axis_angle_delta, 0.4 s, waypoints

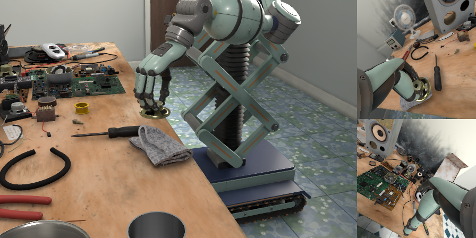R 506 30 278, 0 0 -100, 100 0 0, 96, tips 15 -12 123, 21 106 124, 4 106 125, -13 107 122. L 534 692 98, -1 1 -100, -91 -42 1, 28, tips 15 -25 124, 21 -67 125, 3 -69 125, -13 -62 122. Camera 721 1451 404, -28 -87 -41, -95 30 2

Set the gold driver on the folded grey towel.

right position: 0.0 0.0 0.0
left position: -0.7 4.2 -1.0; rotation: 0.17 0.81 0.56 0.2; gripper: 1.3; thumb: 0.2 -1.8 -0.5; index: -0.1 1.1 -0.3; middle: 0.0 0.7 -0.2; ring: 0.0 0.0 0.0
